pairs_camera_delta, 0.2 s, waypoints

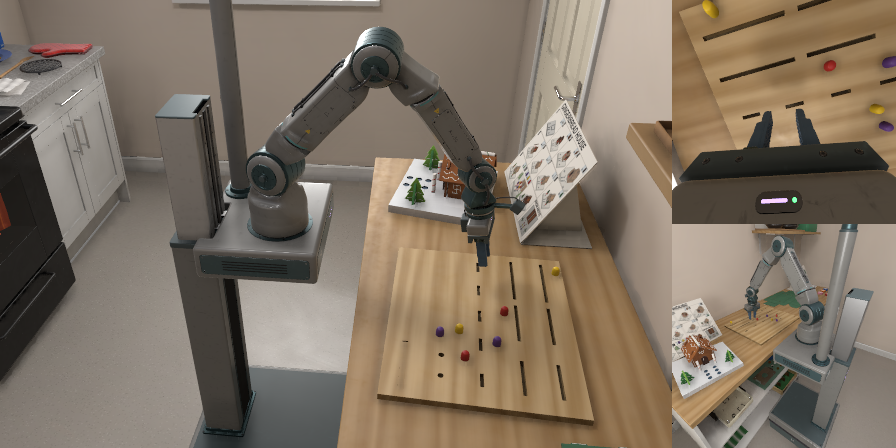R 358 79 1479, 19 85 48, -34 52 -79, 32. Base. Camera 984, -1 -84 -55

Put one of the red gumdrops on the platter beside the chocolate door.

position x=+17 y=+31 z=-40 rotation rx=-0.4 ry=+1.4 rz=-1.2 | base forward=+0 left=+0 turn_left=+0.0
